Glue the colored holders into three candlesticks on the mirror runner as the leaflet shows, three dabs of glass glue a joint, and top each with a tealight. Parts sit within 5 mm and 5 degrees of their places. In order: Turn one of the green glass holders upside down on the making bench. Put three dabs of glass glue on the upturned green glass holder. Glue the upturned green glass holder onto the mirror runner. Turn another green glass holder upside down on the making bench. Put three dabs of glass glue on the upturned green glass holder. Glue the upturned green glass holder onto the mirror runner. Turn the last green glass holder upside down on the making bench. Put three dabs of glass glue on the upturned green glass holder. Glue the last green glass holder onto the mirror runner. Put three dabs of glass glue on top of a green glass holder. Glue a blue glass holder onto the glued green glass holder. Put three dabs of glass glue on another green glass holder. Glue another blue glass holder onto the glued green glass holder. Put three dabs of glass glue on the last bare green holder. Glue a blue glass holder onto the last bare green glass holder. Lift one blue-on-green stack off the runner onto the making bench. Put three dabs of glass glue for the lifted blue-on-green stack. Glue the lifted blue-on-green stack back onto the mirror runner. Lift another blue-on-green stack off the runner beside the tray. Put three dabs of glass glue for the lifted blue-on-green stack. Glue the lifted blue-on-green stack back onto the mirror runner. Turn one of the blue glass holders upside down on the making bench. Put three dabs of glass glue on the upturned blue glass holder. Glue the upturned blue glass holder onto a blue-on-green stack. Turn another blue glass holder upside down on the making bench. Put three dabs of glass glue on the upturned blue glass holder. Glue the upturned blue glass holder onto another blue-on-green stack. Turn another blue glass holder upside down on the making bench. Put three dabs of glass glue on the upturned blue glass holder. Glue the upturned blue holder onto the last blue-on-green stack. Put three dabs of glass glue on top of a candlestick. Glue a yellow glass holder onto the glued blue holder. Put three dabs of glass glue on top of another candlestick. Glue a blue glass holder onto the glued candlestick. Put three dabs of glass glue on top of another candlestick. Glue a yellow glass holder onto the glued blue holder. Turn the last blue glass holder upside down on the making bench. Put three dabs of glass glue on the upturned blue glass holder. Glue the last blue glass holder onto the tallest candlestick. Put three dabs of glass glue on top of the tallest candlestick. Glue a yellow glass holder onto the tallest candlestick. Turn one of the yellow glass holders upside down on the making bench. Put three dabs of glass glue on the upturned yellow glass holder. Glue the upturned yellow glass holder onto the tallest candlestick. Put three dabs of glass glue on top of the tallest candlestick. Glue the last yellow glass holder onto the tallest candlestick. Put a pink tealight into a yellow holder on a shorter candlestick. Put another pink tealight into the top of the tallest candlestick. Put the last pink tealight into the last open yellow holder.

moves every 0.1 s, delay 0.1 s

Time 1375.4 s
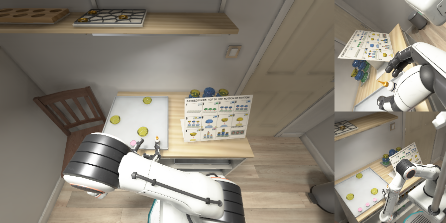C549 R476674342522515596595519475065t522523677i534609678m509609678r486557593l470555585e467567281 E500550

R515512499486495492500
R512510499488496493500
R509509499490497494500
R506506500493498496500
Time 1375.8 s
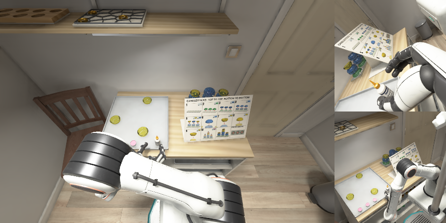C549 R481681341518531593598504480065t522523677i534609678m509609678r486557593l470555585e468566281 E500550

R505503500495499498500
R503501500
hold
R501500500500500500500
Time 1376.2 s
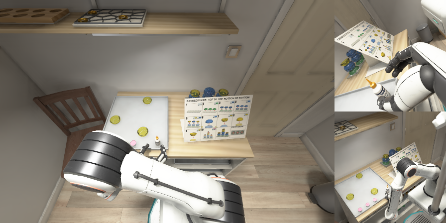C549 R482682341517536592598500482065t522523677i534609678m509609678r486557593l470555585e468565281 E500550

hold
R501499500
hold
R500499501
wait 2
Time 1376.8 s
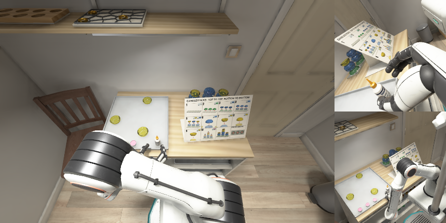C549 R482682341517536592598500482065t522523677i534609678m509609678r486557593l470555585e468565281 E500550

hold
R502501502
R502503504
R503505508
R504507511
